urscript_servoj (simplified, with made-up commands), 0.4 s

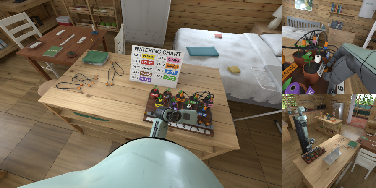R joints 5 -4 126 -48 -86 80, 513 -200 899, 45 -24 -86, -3 -97 25, 11, tips 20 35 149, 20 77 150, 8 53 90, -14 49 80. Torso joints 602. Base. Camera 102 19 1575, 59 15 -79, 25 -97 0
servoj([0.0903, -0.0756, 2.2043, -0.8333, -1.5022, 1.3912])
rq_move(232)
set_thumb([0.020, 0.035, 0.149])
set_index([0.020, 0.077, 0.150])
set_middle([0.008, 0.053, 0.090])
set_ring([-0.014, 0.049, 0.080])
set_torso([0.602])
set_base([0.000, 0.000, 0.0000])

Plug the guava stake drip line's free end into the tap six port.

servoj([0.0708, -0.0827, 2.1726, -0.8866, -1.4717, 1.3682])
set_index([0.021, 0.077, 0.150])
set_ring([-0.014, 0.049, 0.079])
set_base([0.000, 0.000, 0.0002])
